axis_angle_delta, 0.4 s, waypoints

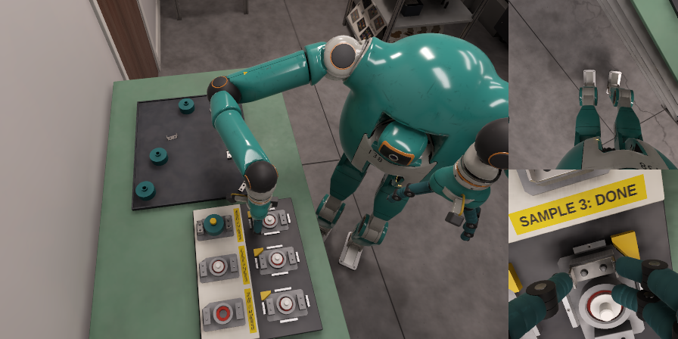R 444 -260 53, 1 -1 -100, -90 -43 0, 30, tips 0 -24 146, 12 25 147, -12 22 146. L 363 85 307, 0 0 -100, 0 -100 0, 126, tips 0 75 145, 12 -74 147, -12 -74 147. Base. Camera 779 -90 916, -47 -26 -85, -49 87 1

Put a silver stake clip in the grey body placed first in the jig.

right position: 0.0 0.0 0.3; gripper: 3.7; thumb: 0.0 -0.4 0.0; index: 0.0 0.4 0.0; middle: 0.0 0.4 0.0
